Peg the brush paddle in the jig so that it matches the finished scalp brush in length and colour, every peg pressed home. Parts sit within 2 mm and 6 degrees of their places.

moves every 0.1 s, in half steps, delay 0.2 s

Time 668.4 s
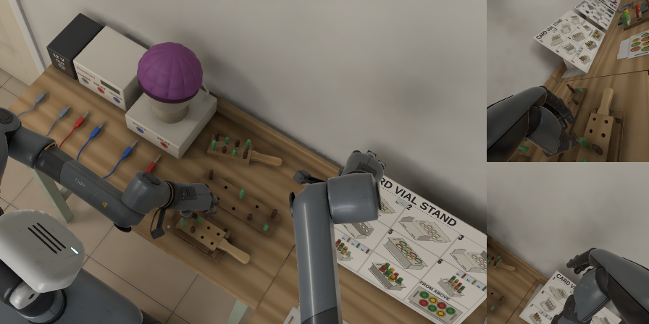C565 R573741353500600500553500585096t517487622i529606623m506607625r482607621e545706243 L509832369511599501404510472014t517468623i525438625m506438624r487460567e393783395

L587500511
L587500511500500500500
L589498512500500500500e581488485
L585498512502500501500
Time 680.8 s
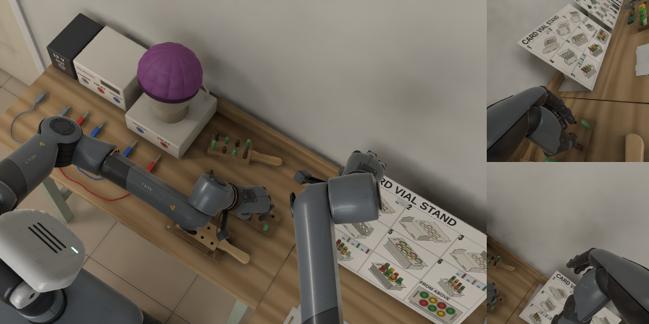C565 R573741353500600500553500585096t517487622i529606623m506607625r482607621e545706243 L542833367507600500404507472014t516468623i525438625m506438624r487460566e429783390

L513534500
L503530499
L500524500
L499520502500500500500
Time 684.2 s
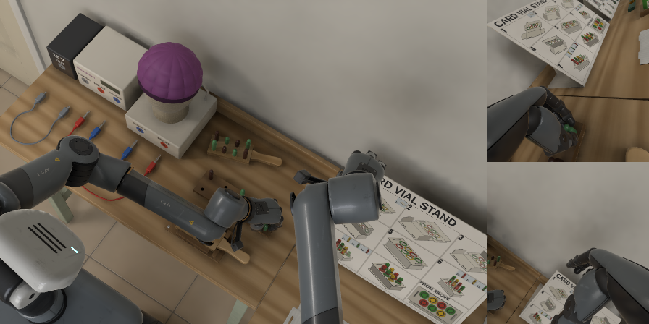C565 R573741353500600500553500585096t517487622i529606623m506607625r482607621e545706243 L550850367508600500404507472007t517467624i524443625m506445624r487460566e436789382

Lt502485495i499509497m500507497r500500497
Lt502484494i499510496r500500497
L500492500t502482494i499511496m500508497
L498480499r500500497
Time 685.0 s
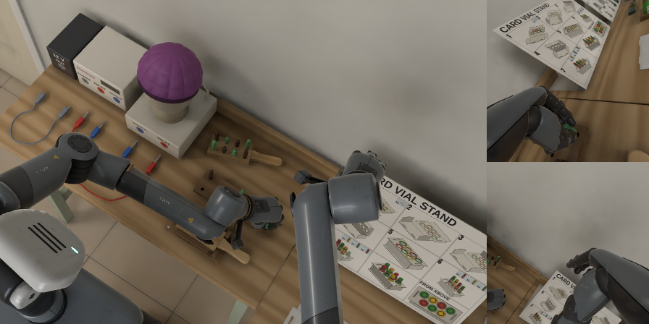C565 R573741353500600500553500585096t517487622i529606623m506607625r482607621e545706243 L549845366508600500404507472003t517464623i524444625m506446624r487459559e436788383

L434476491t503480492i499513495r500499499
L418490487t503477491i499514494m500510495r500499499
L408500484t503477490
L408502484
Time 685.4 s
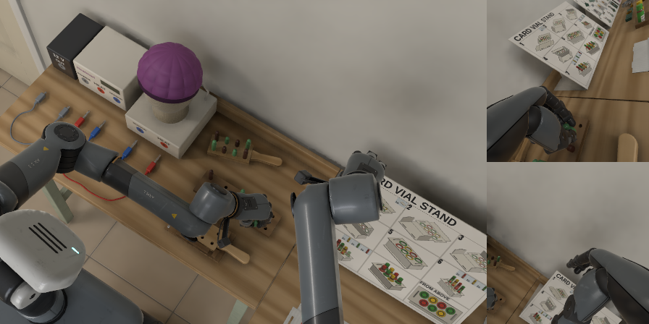C565 R573741352500600500553500585096t517487622i529606623m506607625r482607621e545706243 L539838365508600500404508472002t517464623i524444625m506446624r487458557e428786388

L413502484
L419502486e432498511
L433506489
L446510491
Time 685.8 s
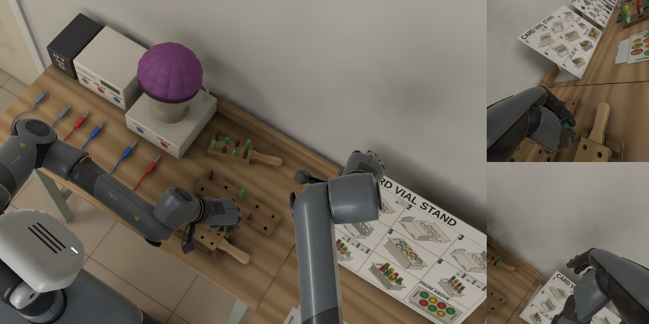C565 R573741353500600500553500585096t517487622i529606623m506607625r482607621e545706243 L520838361508600500404508472002t517463623i524444625m506446624r486458557e412788391

L461516492
L473520495
L486522497
L494522499
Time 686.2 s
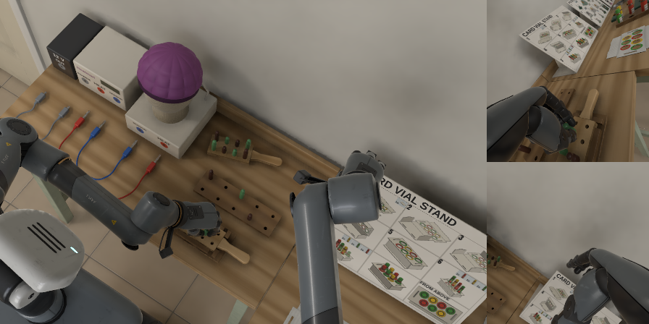C565 R573741353500600500553500585096t517487622i529606623m506607625r482607621e546706243 L509840359508600500404508472002t517463623i524444625m506446624r486458557e401789392

L500514500
L500506500
hold
hold
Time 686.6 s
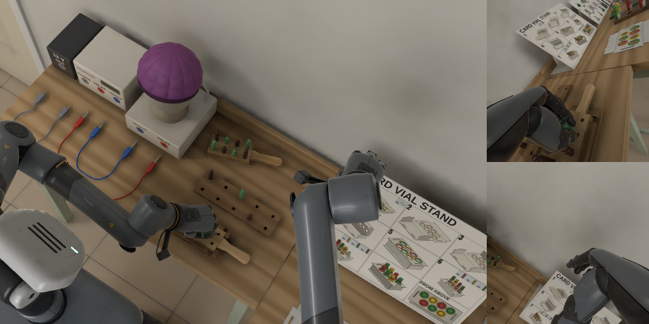C565 R573741353500600500553500585096t517487622i529606623m506607625r482607621e546706243 L508844359508600500404507472002t517463623i524444625m506446624r486458557e399790391

hold
L500502500499500497500
L499504502496500495500
L499506502497500496500
L500508500499500497500
L500508500
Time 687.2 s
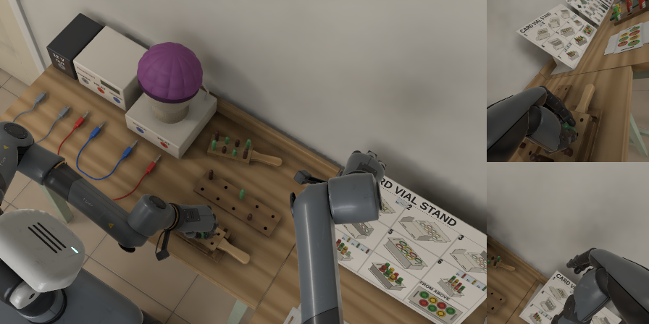C565 R573741352500600500553500585096t517487622i529606623m506607625r482607621e545706243 L508845359509600499404508472002t517463623i524444625m506446624r486458557e398791390

L500506500
L501506498
L501506498
L500508500
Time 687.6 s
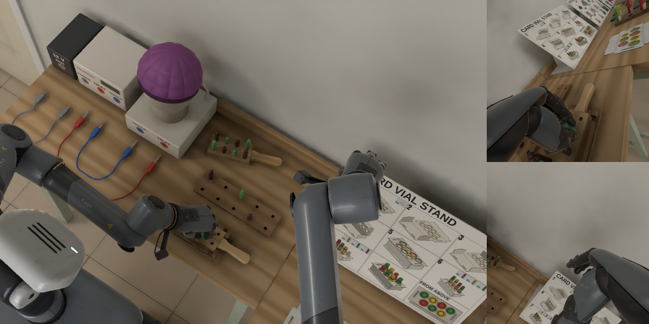C565 R573741352500600500553500585096t517487622i529606623m506607625r482607621e545706243 L508846359510599498404510472002t517463623i524444625m506446624r486458557e397792390

L500510500t503478491i499515493m500509495
L498512499
L498514499
L500516500
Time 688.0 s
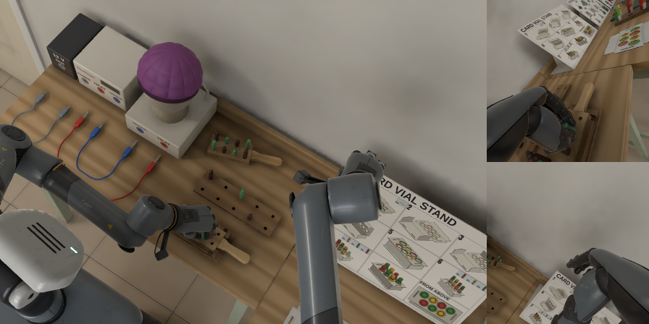C565 R573741352500600500553500585096t517487622i529606623m506607625r482607621e545706243 L508846359511599498404510472002t517463623i524444625m506446624r486458557e397792389

L498516499
L498518499
L498516499
L498516499
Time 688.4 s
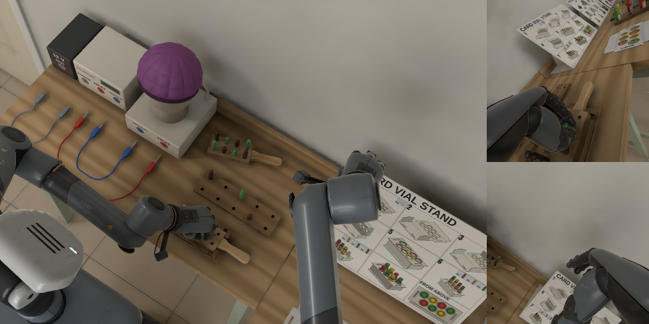C565 R573741352500600500553500585096t517487622i529606623m506607625r482607621e546706243 L508848359511599499404510472002t517463623i524444624m506446624r486458557e397793389

L500520500
L498522499
L500500500499500502500t503477490i499512495m500510495
hold
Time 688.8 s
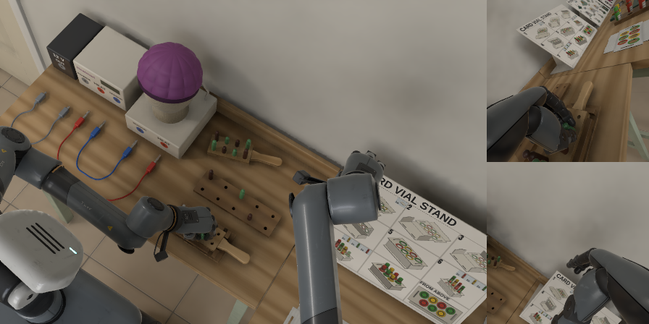C565 R573741352501600500553500585096t517487622i529606623m506607625r482607621e546706243 L508848359511599499404511472002t517463623i524444624m506446623r486458557e397793388

hold
hold
hold
hold
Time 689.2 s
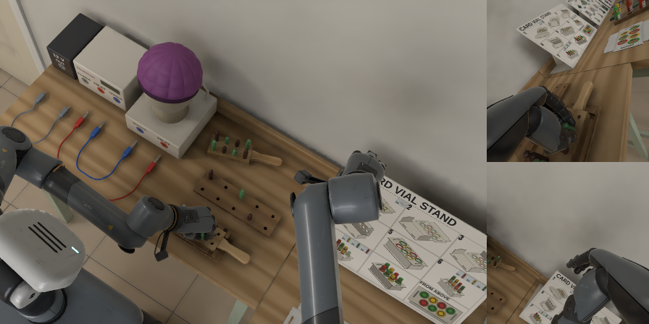C565 R573742353500600500553500585096t517487622i529606623m506607625r482607621e545706243 L508848359511599498404510472002t517463623i524444624m506446624r486458557e397793389

Lt502485495i499509497m500507497
Lt500496499i500502499m500502499
Lt500501500i500499500m500499500
Lt500501500i500499500m500498500
Lt500501500i500498500m500498500
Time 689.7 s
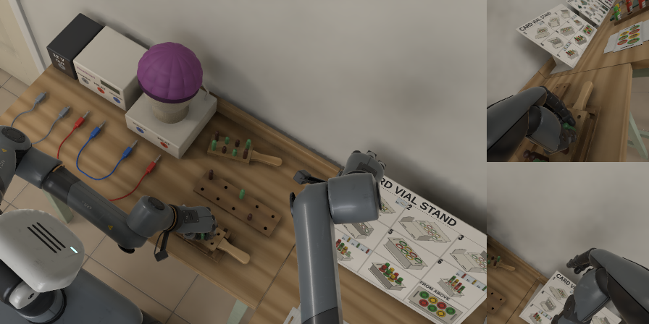C565 R573741352500600500553500585096t517487622i529606623m506607625r482607621e545706243 L508848359511599499404510472003t517464623i524443625m506446624r486458557e397793389

Lt500502500i500498500m500497500
Lt500502499i500497499m500496500
Lt500502499i500498500
L498496499
L498486499t500501501m500497501r500501504
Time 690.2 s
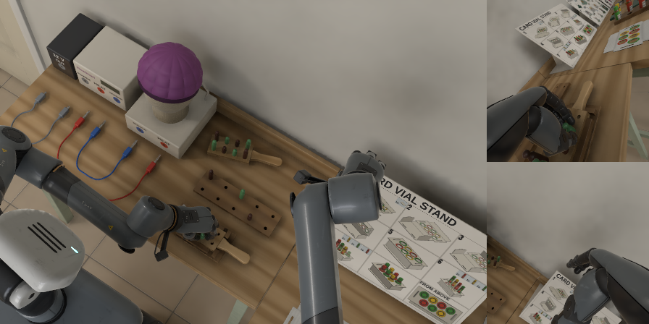C565 R573741353500600500553500585096t517487622i529606623m506607625r482607621e545706243 L508848359511599498404510472009t517467623i525440624m506442624r486458557e397793389

L500476500r500502506
L502468501i500499500r500502506
L502460501r500501505
L504452502r500500504
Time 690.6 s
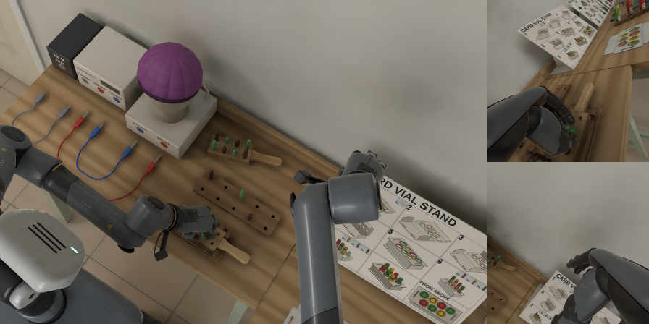C565 R573741353500600500553500585096t517487622i529606623m506607625r482607621e545706243 L508845359511599498404510472013t517468623i525438625m506439624r487459560e397792389

L512450507
L535460515501500503500m500499500r500500502e538474518
L560472524
L574486531501500503500
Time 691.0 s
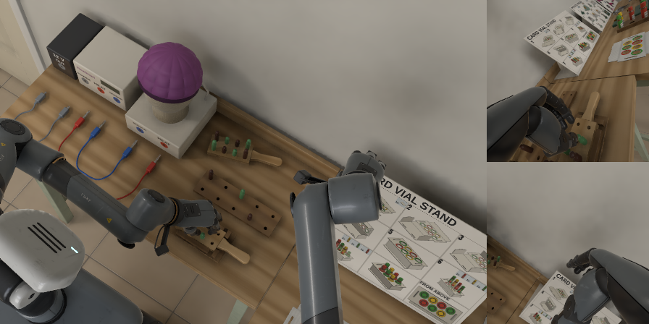C565 R573741352500600500553500585096t517487622i529606623m506607625r482607621e545706243 L509836359511599498404510472014t517468623i525438625m506438624r487460566e398789392

L578498533501500503500
L576500532
L571502529502500501500
L561506526502500501500e554486493
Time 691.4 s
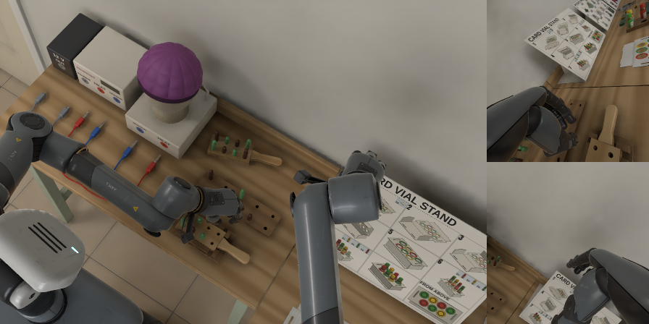C565 R573741353500600500553500585096t517487622i529606623m506607625r482607621e545706243 L524832366508600499404507472014t517468623i525437625m506437624r487460567e412785394

L549514520
L532524513
L517532507
L505530503
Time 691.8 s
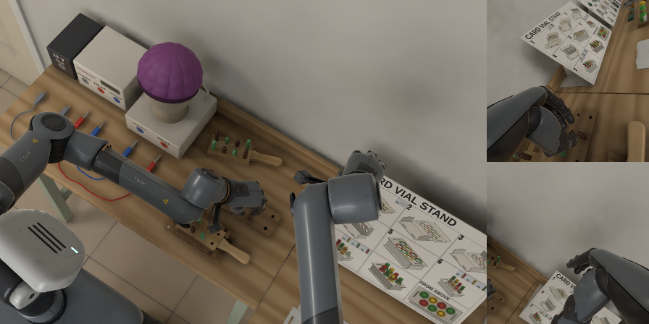C565 R573741352500600500553500585096t517487622i529606623m506607625r482607621e545706243 L537834372507600499404506473014t517468623i525437625m506437624r487460567e424782392

L499526502
L500522500500500500500
L500516500
L501508498
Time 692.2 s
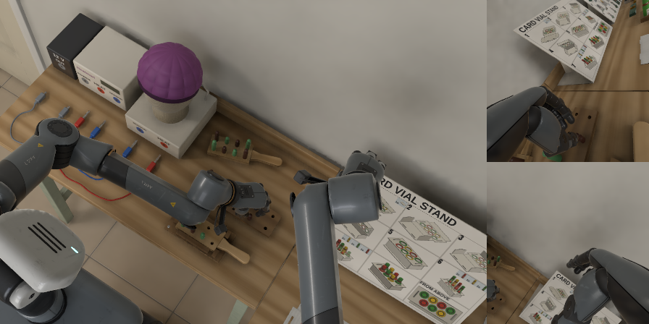C565 R573741353500600500553500585096t517487622i529606623m506607625r482607621e545706243 L539840373507600500404507473014t517468623i525437625m506437624r487460567e425785390

hold
hold
L499500502
L499504502
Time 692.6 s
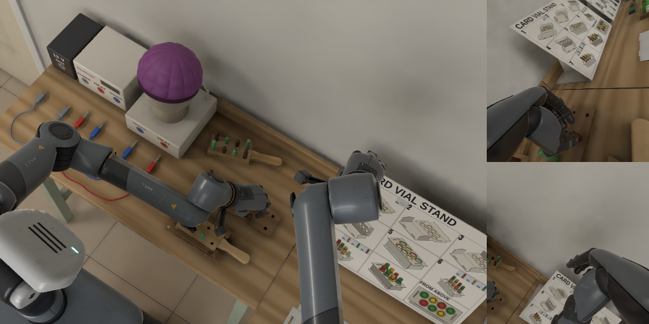C565 R573741353500600500553500585096t517487622i529606623m506607625r482607621e545706243 L539842373507600499404506473014t517468623i525437625m506437624r487460567e425786389

L498508504501500498500
L496510503
L497512501
L500510500
L500510500
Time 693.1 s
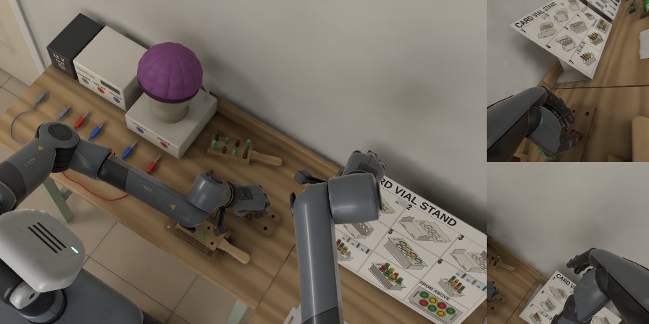C565 R573741353500600500553500585096t517487622i529606623m506607625r482607621e545706243 L539844373507600500404507473014t517468623i525437625m506437624r487460567e425787389

L500510500
L500512500
L500512500
L498512499
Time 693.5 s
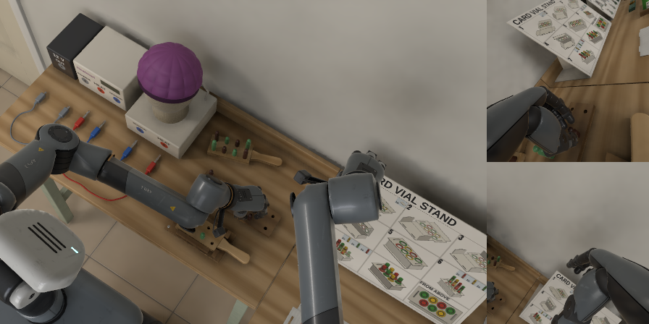C565 R573741353500600500553500585096t517487622i529606623m506607625r482607621e545706243 L539846373508600500404507473014t517468623i525437625m506437624r487460567e425788388

L498510499
L500510500
L500508500
hold
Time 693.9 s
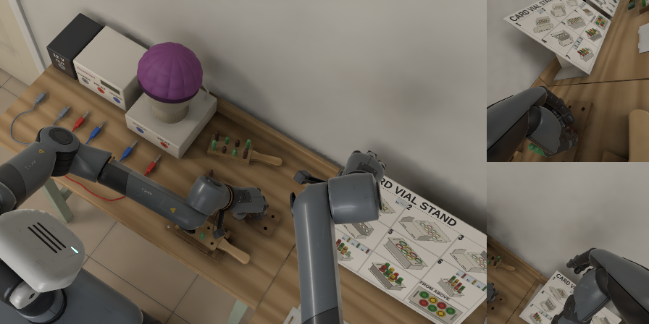C565 R573741353500600500553500585096t517487622i529606623m506607625r482607621e545706243 L539849373507600500404507473014t517468623i525437625m506437624r487460567e425789387

hold
hold
Lt500496500i500505500m500505500
hold
Li500505500m500505500
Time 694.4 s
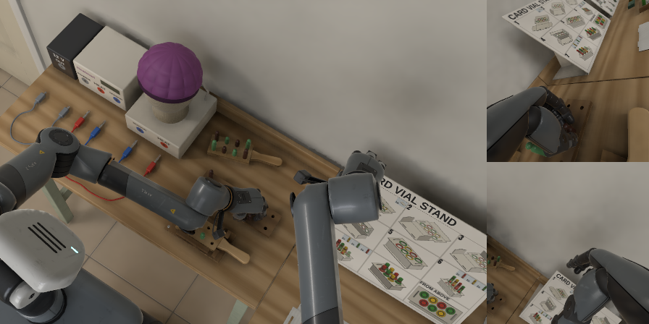C565 R573741353500600500553500585096t517487622i529606623m506607625r482607621e545706243 L539850373508600500404507473014t517468623i525438625m506438624r487460567e425790387

Lt500497500i499505500m500505500
Lt500501500i500501500m500505500
Lt501495499i500503499m500502499
Lt502485495i499507497m500505497r500500497
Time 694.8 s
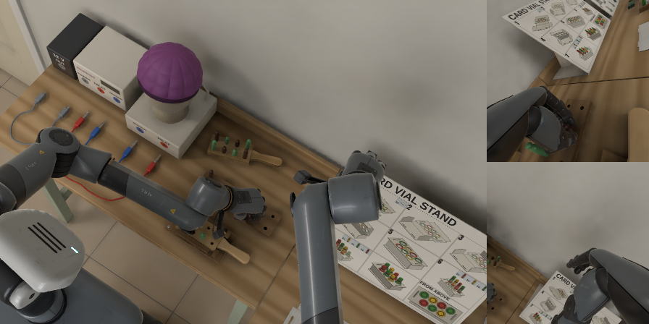C565 R573741353500600500553500585096t517487622i529606623m506607625r482607621e545706243 L539850373508600500404507473006t516466624i524443625m506443625r487460567e425790387

Lt502481493i499509497m500506496
Lr500500497
Lt502482494i499510496m500508496r500500497
Li499511496r500500497
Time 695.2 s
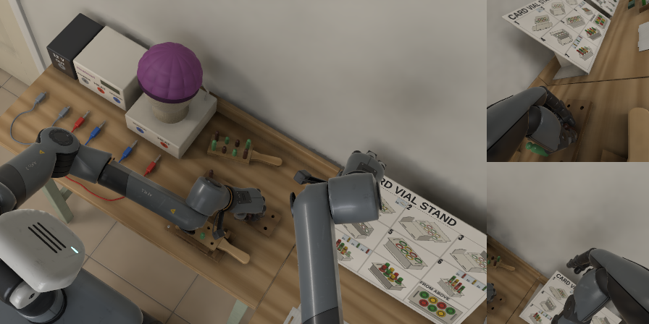C565 R573741353500600500553500585096t517487622i529606623m506607625r482607621e545706243 L539850373508600500404507473003t517463623i524443625m506444624r487460564e425790387

L500494500t502482494i499512496m500509496r500500497
L500482500t502482493r500500497
L500470500i499512495e502482513
L500462500t502481492m500510495r500499498
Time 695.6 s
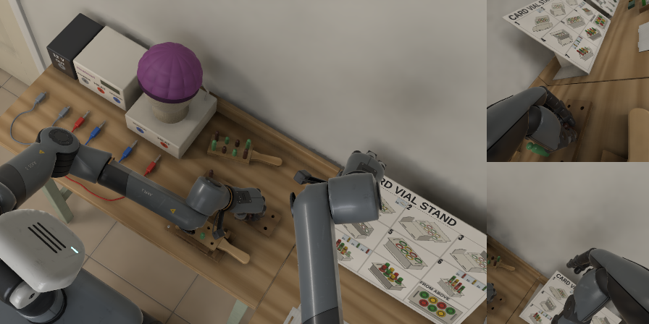C565 R573741353500600500553500585096t517487622i529606623m506607625r482607621e545706243 L539849373508600500404507473002t517463623i524443625m506444624r487460560e425789387

L489460499i499512495r500499498
L473458492t503480492
L450468487r500499499
L432482483t503478491i499513494m500511494
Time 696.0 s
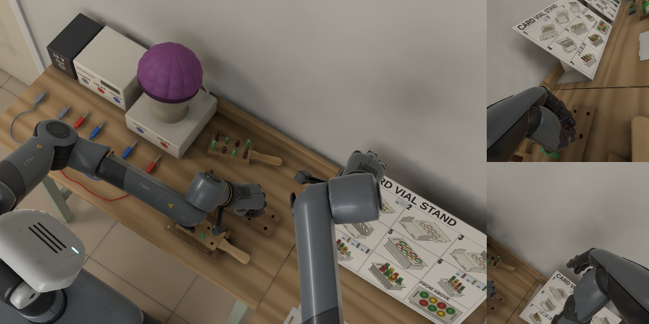C565 R573741353500600500553500585096t517487622i529606623m506607625r482607621e545706243 L537841373508600500404507473002t517463623i524444625m506445624r487459558e424786390

L424494481t503477490i499514494r500499499
L426502480
L437508482e449500506
L450512484
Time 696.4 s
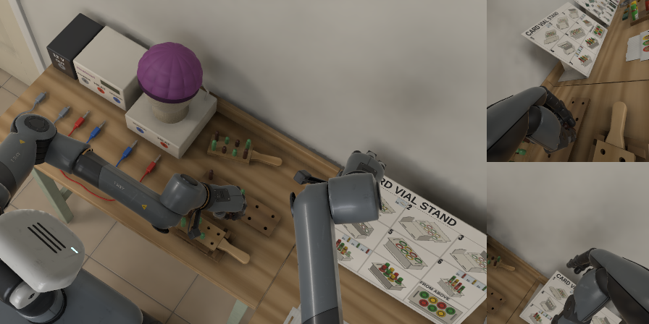C565 R573741353500600500553500585096t517487622i529606623m506607625r482607621e545706243 L523837369508600500404508473002t517462623i524444625m506445624r486458557e412786393

L463516489
L475522491
L487522495
L494520499
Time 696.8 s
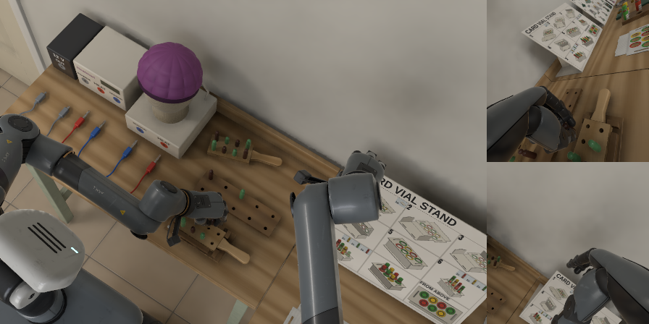C565 R573741353500600500553500585096t517487622i529606623m506607625r482607621e545706243 L513840366508600500404508473002t517462623i524444625m506445624r486458556e402787393

L498516499
L500508500
hold
hold
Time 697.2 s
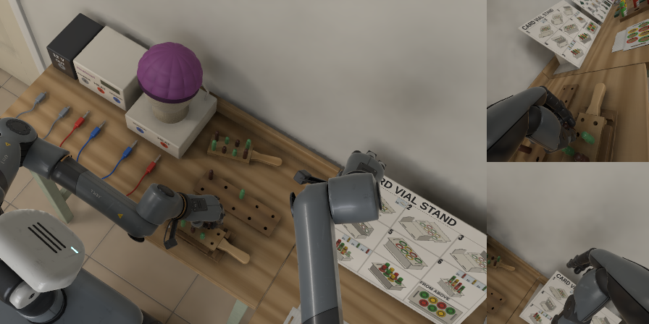C565 R573741353500600500553500585096t517487622i529606623m506607625r482607621e545706243 L512844365508600500404507473002t517462623i524444625m506445624r486458556e401789392

hold
L498502499499500497500
L498506499497500494500
L497508501497500494500
L499506502
L500506500
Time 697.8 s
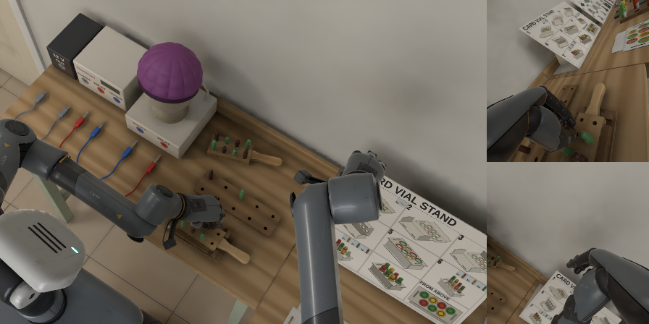C565 R573741353500600500553500585096t517487622i529606623m506607625r482607621e545706243 L512845365510600499404509473002t517462623i524444625m506445624r486458556e399790391

L501506498
L501506498
L500506500
L500508500
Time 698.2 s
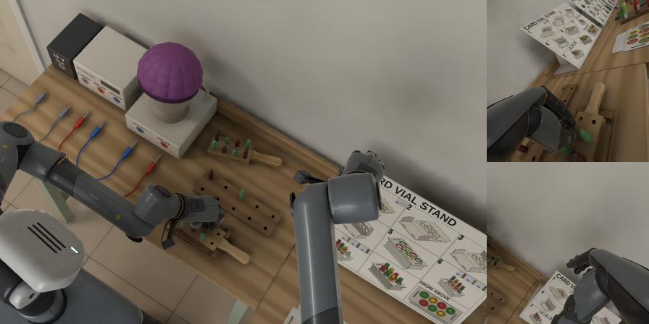C565 R573741353500600500553500585096t517487622i529606623m506607625r482607621e545706243 L512846365511599498404510473002t517462623i524444625m506445624r486458556e399791390

L500510500
L498512499
L498514499
L500514500
